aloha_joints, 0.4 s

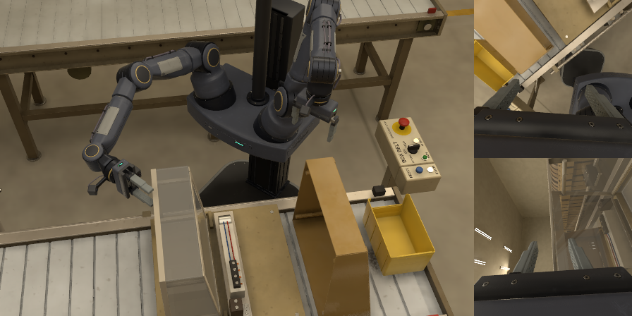R joints -3 71 19 37 56 68 -11, 683 104 379, 6 100 0, 0 0 -100, 50. L joints 49 -22 22 97 -10 94 -29, 249 370 458, 0 0 -100, 0 -100 0, 110. Torso joints 530. Camera 1305 833 1628, -54 -37 -76, -59 81 2
[0.846, -0.391, 0.379, 1.693, -0.168, 1.647, -0.508, 1.00, -0.053, 1.245, 0.333, 0.649, 0.973, 1.179, -0.200, 0.46, 0.530]

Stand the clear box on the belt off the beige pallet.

[0.847, -0.391, 0.380, 1.693, -0.168, 1.647, -0.508, 1.00, -0.090, 1.240, 0.350, 0.708, 0.986, 1.104, -0.230, 0.46, 0.530]
